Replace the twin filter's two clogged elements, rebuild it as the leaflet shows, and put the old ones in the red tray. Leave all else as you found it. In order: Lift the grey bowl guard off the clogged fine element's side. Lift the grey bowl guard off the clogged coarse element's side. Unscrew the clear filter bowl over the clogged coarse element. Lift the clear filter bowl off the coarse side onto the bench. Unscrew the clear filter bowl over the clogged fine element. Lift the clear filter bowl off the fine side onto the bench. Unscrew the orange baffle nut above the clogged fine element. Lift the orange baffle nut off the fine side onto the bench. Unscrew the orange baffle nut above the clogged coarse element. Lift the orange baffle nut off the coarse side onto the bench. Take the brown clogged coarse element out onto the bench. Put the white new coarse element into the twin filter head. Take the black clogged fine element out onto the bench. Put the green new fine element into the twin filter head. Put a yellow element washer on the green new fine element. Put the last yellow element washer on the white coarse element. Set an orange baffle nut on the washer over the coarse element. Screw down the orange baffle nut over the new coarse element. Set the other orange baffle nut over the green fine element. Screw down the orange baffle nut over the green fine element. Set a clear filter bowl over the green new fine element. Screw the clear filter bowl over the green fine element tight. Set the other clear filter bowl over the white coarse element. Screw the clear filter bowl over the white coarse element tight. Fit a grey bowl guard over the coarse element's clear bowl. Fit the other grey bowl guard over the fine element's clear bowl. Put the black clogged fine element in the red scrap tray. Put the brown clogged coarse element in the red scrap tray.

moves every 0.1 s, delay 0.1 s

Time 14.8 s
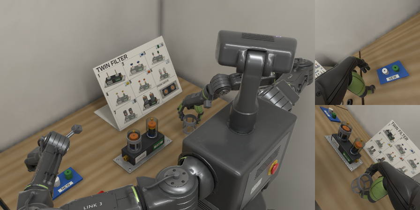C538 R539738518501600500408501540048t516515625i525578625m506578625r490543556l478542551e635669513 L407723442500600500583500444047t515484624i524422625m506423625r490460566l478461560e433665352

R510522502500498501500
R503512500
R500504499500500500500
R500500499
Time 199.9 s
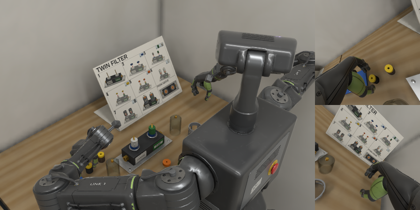C538 R549727553500600500429500570042t515518625i523575625m506575625r490540566l479539560e639663511 L433747473500600500582500443035t515479624i524428625m507428625r490460566l478461560e433681386

L500509499t500492500i500505500m500505500
L500506499t500498500i500505500m500504500
L500503499t500502500i500501500m500501500
Lt500498499i499503499m499503499l501500499
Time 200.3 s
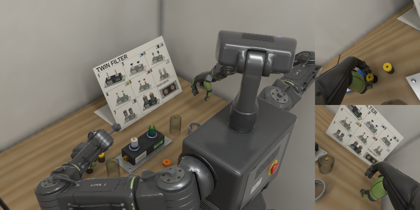C538 R549727553500600500429500570042t515518625i523575625m506575625r490540566l479539560e639663511 L433750473500600500582500443022t515473624i524436626m507436626r490460566l478461560e434682386

Lt501492498i499504499m499504498r500499498l501500497
L501500499t501489498i499505499m500505498r500500497
Lt501490498r500500497l501500497
Lt500490497i499506498m500505498r500500497l501500497
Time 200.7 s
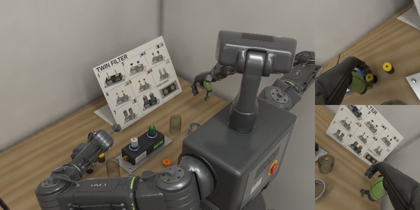C538 R549727553500600500429500570042t515518625i523575625m506575625r490540566l479539560e639663511 L433751473500600500582500443019t515471624i524437625m506437625r490460563l479461557e434682387

Lm500506498r500500497
Lr500500497l500500498
Lt501490498r500500497l500500498
L500498498
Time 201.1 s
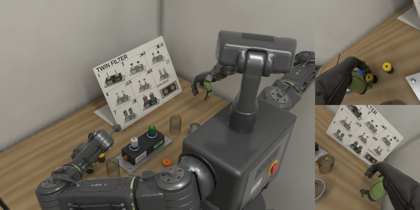C538 R549727553500600500429500570042t515518625i523575625m506575625r490540566l479539560e639663511 L433751473500600500582500443018t515471624i524438625m507438625r490460560l479461554e434682387

L500495498r500499498l500499498
L501490499
L508480504500499500500
L517471509500498500500t501489497m499505499r499499499l500499499
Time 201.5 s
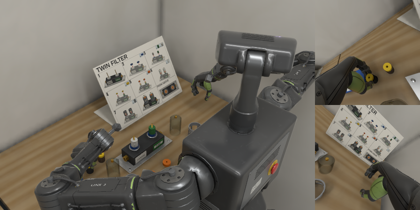C538 R549727553500600500429500570042t515518625i523575625m506575625r490540566l479539560e639663511 L434748473500600500583500444018t515472624i524438625m507438625r491459558l479460552e434681387

L528469516500497500500e502487524
L535471519500497500500
L537472521500497501500m500505498r500499499l500499499
L537473520500497500500
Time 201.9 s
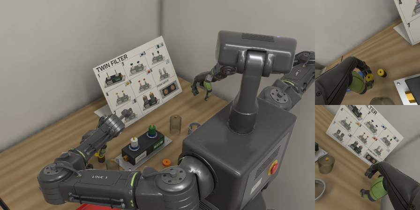C538 R549727553500600500429500570042t515518625i523575625m506575625r490540566l479539560e639663511 L448734482500600500585500448018t515471624i524438625m506438625r490458557l478459551e436677399

L537474520500497500500
L538475521500497500500e517489539
L540479522500497500500
L541485523500497500500
